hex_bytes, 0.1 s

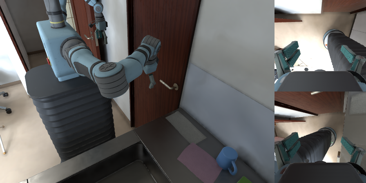R 39 480 724, -5 89 44, 44 42 -79, 120. L -257 521 1264, 0 100 0, 51 0 -86, 120. Camera 745, 0 62 78, 100 0 0

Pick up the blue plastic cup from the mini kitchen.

9317758DA9F8922911000800800800800800800000
